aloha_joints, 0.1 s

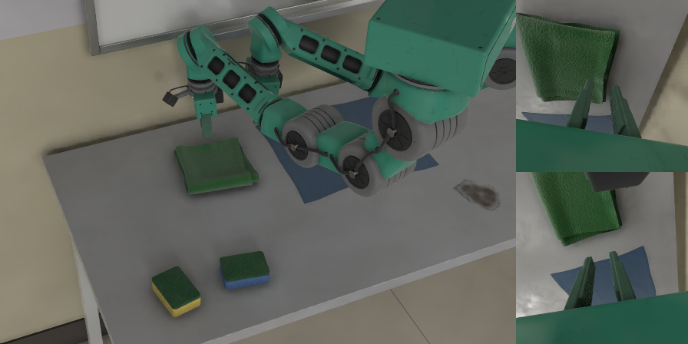R joints -19 -16 58 70 132 136 105, 447 -68 110, 7 8 -99, 70 -71 -1, 26. L joints -23 27 34 36 45 -120 -78, 550 -18 66, -5 -5 -100, 60 -80 1, 28. Torso joints 273. Base. Camera -250 1357 1356, 32 -67 -66, -89 -46 3
[-0.407, 0.469, 0.588, 0.621, 0.782, -2.101, -1.365, 0.27, -0.334, -0.279, 1.016, 1.215, 2.309, 2.365, 1.831, 0.25, 0.273, 0.000, 0.000, 0.000]

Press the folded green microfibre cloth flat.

[-0.374, 0.385, 0.709, 0.661, 0.863, -2.235, -1.312, 0.27, -0.335, -0.280, 1.016, 1.216, 2.308, 2.365, 1.831, 0.25, 0.273, 0.000, 0.000, 0.000]
